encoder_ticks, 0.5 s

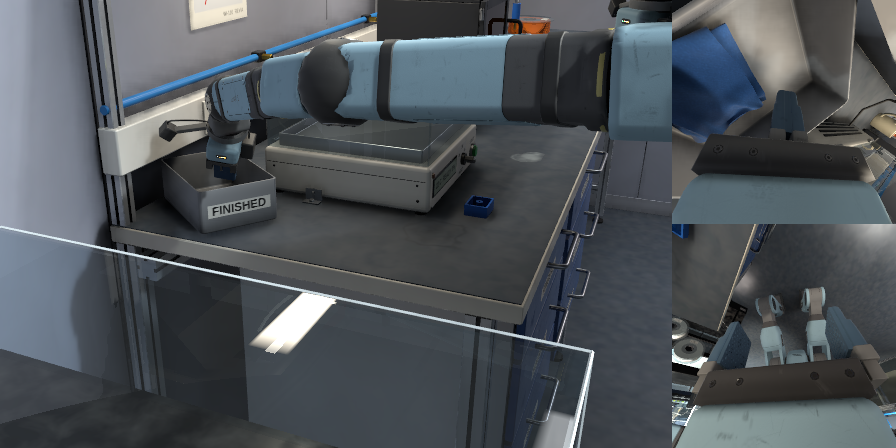R joints 90 20 -82 104 -88 98 -96, 510 -19 250, 0 0 -100, 0 -100 0, 94. L joints 82 40 -102 37 105 -46 58, 851 579 59, 49 -3 -87, 79 -42 45, 0. Torso joints 295. Camera -410 851 499, 86 -33 -39, -36 -93 0
3076,2278,1118,3235,1051,3163,959,94,2983,2499,884,2464,3246,1525,2713,0,295

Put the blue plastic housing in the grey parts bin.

3076,2277,1117,3234,1051,3163,959,94,3060,2480,869,2422,3226,1342,2646,0,295
